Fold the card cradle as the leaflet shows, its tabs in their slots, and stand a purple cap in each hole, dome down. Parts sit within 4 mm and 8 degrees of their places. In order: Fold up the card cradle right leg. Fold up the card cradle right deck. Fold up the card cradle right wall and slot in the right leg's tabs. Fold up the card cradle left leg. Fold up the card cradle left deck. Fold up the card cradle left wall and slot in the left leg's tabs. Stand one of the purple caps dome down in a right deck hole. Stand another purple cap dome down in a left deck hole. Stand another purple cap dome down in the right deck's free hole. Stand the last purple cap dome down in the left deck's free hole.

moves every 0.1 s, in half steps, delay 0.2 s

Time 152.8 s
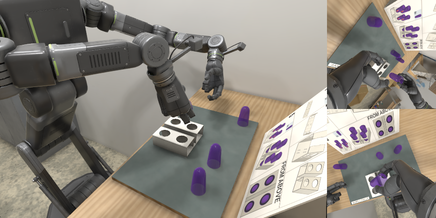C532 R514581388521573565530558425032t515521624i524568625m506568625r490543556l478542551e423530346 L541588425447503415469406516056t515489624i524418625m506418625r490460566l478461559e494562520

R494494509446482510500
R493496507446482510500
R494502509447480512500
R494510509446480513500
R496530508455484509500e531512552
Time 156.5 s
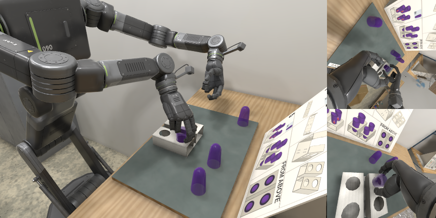C532 R512606391500600499548499412050t515514625i524579626m506579626r490541561l478539555e435548366 L541588425447503415469406516050t515485624i524421625m506420625r490460566l479461559e494562520

R497484499l501500502 L486498483
R497458499r500500502 L465496453
R499426496r500500502l500500502 L459496444
R501404487 L473496465
R506410459l500500501
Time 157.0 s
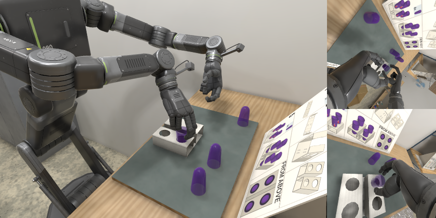C532 R513599391501600499548499412050t515514625i524579626m506580626r490541564l479539559e435544365 L537588418447502415469406517050t515485624i524421625m506420625r490460566l479461559e494563518

R510440423501500502500r500499501
R513470392
R514490379501500502500 L496498498
R514502379501500502500
R514510383501500502500
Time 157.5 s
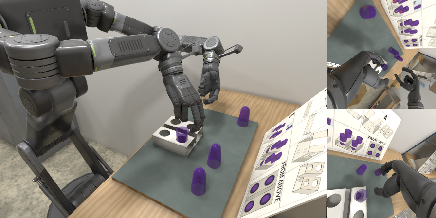C532 R516586371499600499548500412050t515514625i524579626m506580626r490540566l479539559e431536357 L536588417447503415469406516050t515485624i524421625m506420625r490460566l479461559e494563518

R511522403
R506540435
R502542464
R500524486
R498504497
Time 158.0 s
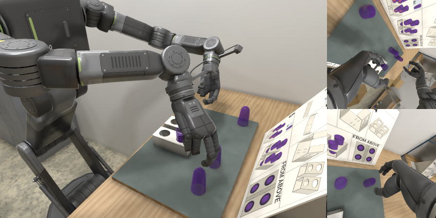C532 R519594350498600500548501412050t515514625i524579626m506580626r490540566l479539559e429539353 L536588417447503415469406516050t515485624i524421625m506420625r490460566l479461559e494563518

R496498501502500499500
hold
hold
R500532500 Lt500503500i500497500m500498500
R503564501 Lt500509500i500492500m500492500
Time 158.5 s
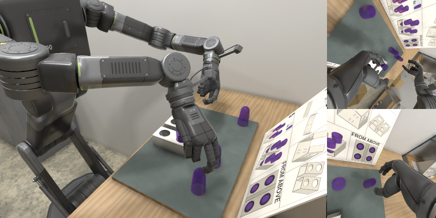C532 R519594349499600501548501412050t515514625i524579626m506580626r490540566l479539559e429539353 L536588417447503415469406516050t515485624i524421625m506420625r490460566l479461559e494563518

R501576502e507546524 Lt500511500i500490500m500490500
R500552500e505536518
R496528501
hold
hold
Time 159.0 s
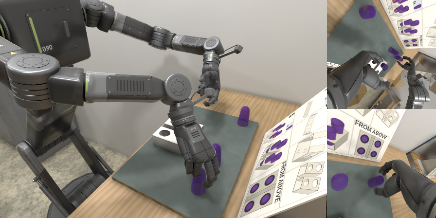C532 R520608350498600501548502412050t515514625i524579626m506580626r490540566l479539559e430547357 L536588417447503415469406516071t515496624i524410625m506410625r490460566l479461559e494563518

R497498499
hold
hold
Rt500506500i500494500m500494500
Rt500511500i500489500m500488500
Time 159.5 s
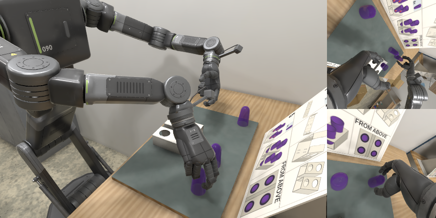C532 R520608350499600501548501412050t515514625i524579626m506580626r490540566l479539559e430547357 L536588417447503415469406516071t515497624i524410625m506410625r490460566l479461559e494563518

Rt500512500i500488500m500487500
Rt500510500i500494500m500494500
Rt500501500i500495500m500495500
Rt501505498i499496499m500496498
Rt501512497i499493498m500493497r500500497l500500498
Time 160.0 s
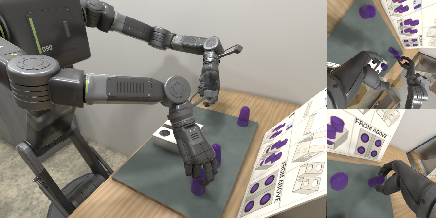C532 R520608350499600501548501412029t515524625i524568626m506568626r490540566l479539559e430547357 L536588417447503415469406516071t515497624i524410625m506410625r490460566l479461559e494563518

Rt502519495i498493498m500493497l501500497
R497472499t501518495r500500497
R496426498t501519495i499491498m499492497r500500497l501501497
R496390501504502499500t501518495m499491497
R494382509512504496500r500500497l500500498
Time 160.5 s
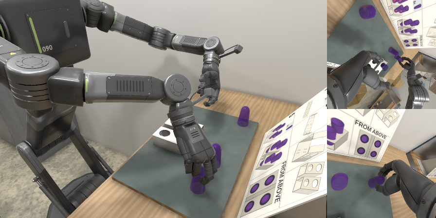C532 R520603350499600501548501412027t515525624i524567626m506567625r491540562l479539556e429544355 L536588417447503415469406516071t515497624i524410625m506410625r490460566l479461559e494563518

R494402523525508495500m500491497r500500497l500500498
R496432532539514493500
R495462538549518490500r499501498l500501498
R493480539554518490500
R491490540555518489500
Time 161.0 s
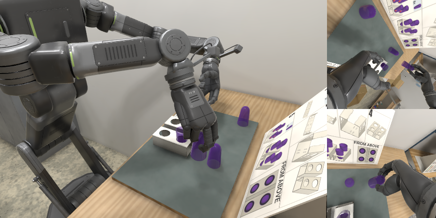C532 R519581356505597525541521411026t515525624i524567626m506567625r490540558l479540553e427535351 L536588417447503415469406516071t515497624i524410625m506410625r490460566l479461559e494563518

R492498542554518490500r500501499l500501499
R492502542553520488500
R492506545553518488500
R492508545553518488500i498490497r500501499l500501499
R492510545554518490500
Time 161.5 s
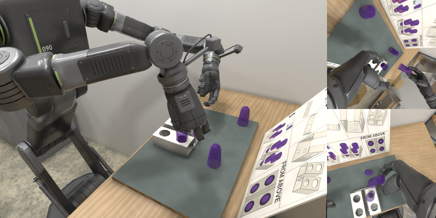C532 R519580367521574563531557424026t515525624i524567626m506567625r490541557l478541552e421543346 L536588417447503415469406516071t515497624i524410625m506410625r490460566l479461559e494563518

R492510545555518489500e471566496 L495498493
R489512544554518487500 L489498484
R490512546553518488500 L482498474
R490510546553518488500 L480498470500498500500
R491512547553518488500 L482500471
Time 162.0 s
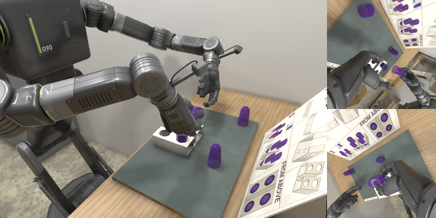C532 R517582378539536585527583452026t515525624i524567625m506567625r490542556l478542551e413559344 L534588415447503415469406516071t515497624i524410625m506410625r490460566l479461559e494564517

R490514548553518488500 L481500472
R493510539542516490500 L482498474
R494502519523508494500 L484498477
R496498505 L489498484e504496492
hold
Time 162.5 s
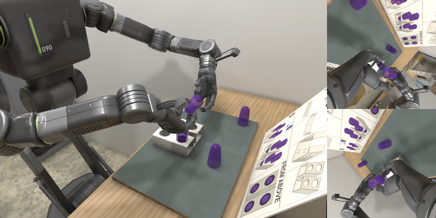C532 R516585388552500585530594482026t515525624i524567625m506567625r490542556l478542551e405573347 L530588408448502415469406516071t515497624i524410625m506410625r490460566l479461559e495565514

L496498498
L497498499
hold
L495498496t500497500i500503500m500503500
L479496473500498500500t500491500i500509500m500508500
L465494453t500488500i500512500m500512500
L470494460499498498500t500488500i500512500m500512500
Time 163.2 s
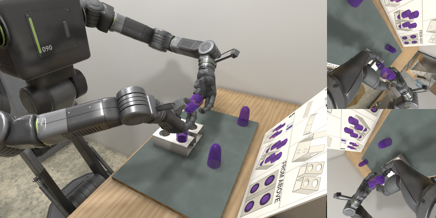C532 R516585388552500586530594482026t515525624i524567625m506567625r490542556l478542551e405573347 L530588406448503415469406516068t515495624i524412625m506412625r490460566l479461559e495565513

Lt500490500i500512500m500512500
Lt500490500i500510500m500511500
Lt500491500i500505500m500505500
Lt500501500i500501500m501500500
Lt500492498i499504499m500504498r500500499l500500499
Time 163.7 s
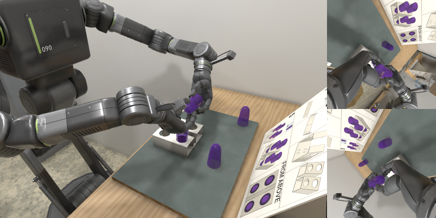C532 R516585387552500586530594482026t515525624i524567625m506567625r490542556l478542551e405573347 L525588400449502414468406516035t515480625i524430626m506429626r490460566l479461559e495565511

Lt501483496i499509498m500509497r500500497l500500497
Rt500509498i499495499m500496499 Lt502475493i498512497m499512496
Rt501500500i500499500m500499500 L498498501t502477493r500500497
Rt500499500i500501500m500501500 Lt502475493i498514497m499514496r500500497l501499498
Rt500499500i500502500m500502500 Li499514496l501499498
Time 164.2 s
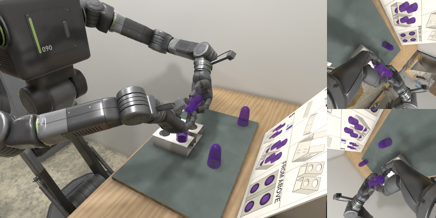C532 R516585388552500586530594482028t515524624i524567626m506567626r490542556l478542551e405573347 L525588400449502414468406516032t515477624i523431625m506430625r490460563l479461557e495565511

Rt500499500i500502500m500502500 Lr500500497l500499498
Rt500498500i500503500m500503500 Lr500500497l500500498
Rt500492500i500508500m500509500r500500503l501498502
Rt500488500i500512500m500513500r500499504l500499503 Lt502476493i498512497m500512496r500499497l500499498
Rt500491500r500497505l501498506
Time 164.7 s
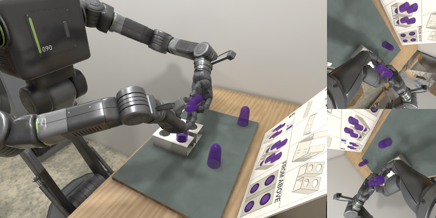C532 R516585387552500586531594482037t515520624i524572626m506572626r490542557l478542551e405573347 L526588400449502414468406516031t515478624i524433625m505431625r491460559l479460553e495565511

Rr500499506l500499504
Lt501477494i498512497m500511496r499499499l500499499
Rr500501503l500500502
R489498484r500500502 L499498503t501478494r499499499
R471498454l500500502 L503498508i499511497r500499499
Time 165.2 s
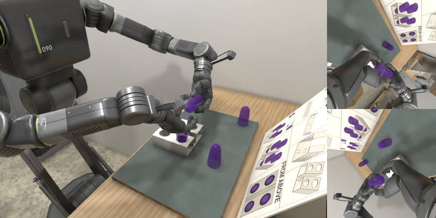C532 R516585387552500586530594482055t515512624i524582626m506582626r490540564l478540557e405573347 L526588400449502414468406516031t515478624i524432625m505431625r490458556l478458551e495565511

R452498424 L504496512507504493500
R444496408 L498490508522510475500
R444496408l501499501 L495482503532516461500
R449498419 L496482501534520455500t502479495
R462498446 L497484502535520456500
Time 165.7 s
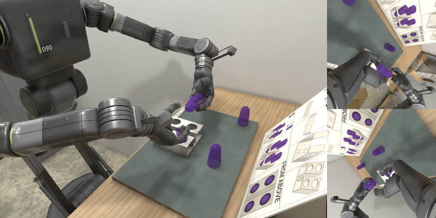C532 R506584370552500586530593482056t515511624i524582626m506582626r490540566l478539559e395572340 L526587402446520419456411507031t515478624i524432625m506431625r490457556l478458551e497560511

R482496474 L496486501535520456500
R495498496501500502500 L494484502535520456500i498510497m500510496
R499498503 L494486502535520456500e516452470
L494484502535518456500
L492486498535520456500t502477494i499511497m500511496
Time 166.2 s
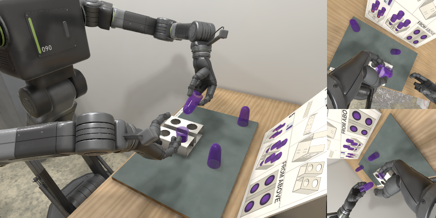C532 R501585362552500586530594482056t515511624i524582626m506582626r490540566l479539560e391572338 L526585403449563441425434493032t515479624i524433625m506431625r490457556l478458551e502549505

L490488500535520456500t502476493
L489490498535520456500t502475493
L490492500535518456500
L490494500534520457500i498512497m500512496
L490502500534520457500e500472458
